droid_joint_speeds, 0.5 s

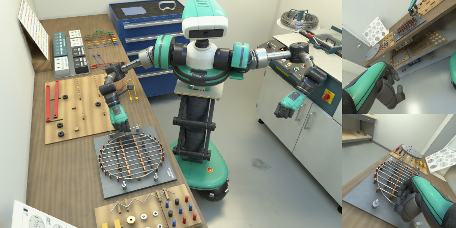R joints 31 63 -11 108 86 -68 -6, 512 -273 57, -2 24 -97, 85 52 11, 0, tips 18 37 106, 20 52 108, 6 44 67, -10 41 60, -22 41 54. L joints 74 112 -54 112 129 -71 -46, 370 421 164, 1 0 -100, -68 73 -1, 5, tips 18 -32 106, 18 -61 108, 6 -44 74, -10 -41 66, -22 -39 59. Torso joints 217. Base. Camera 1446 130 965, -76 -16 -63, -22 98 1

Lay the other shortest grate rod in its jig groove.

[-0.01, 0.00, 0.00, 0.02, -0.02, 0.02, 0.01, 1.00, 0.000, 0.000, 0.000, 0.000, 0.000, 0.000, 0.000, 0.000, 0.000, 0.000, 0.000, 0.000, 0.000, 0.000, 0.000, 0.00, 0.00, 0.00, 0.00, 0.00, 0.00, 0.00, 0.94, 0.000, 0.000, 0.000, 0.000, 0.000, 0.000, 0.000, 0.000, 0.000, 0.000, 0.000, 0.000, 0.000, 0.000, 0.000, 0.000, 0.000, 0.000, 0.000]
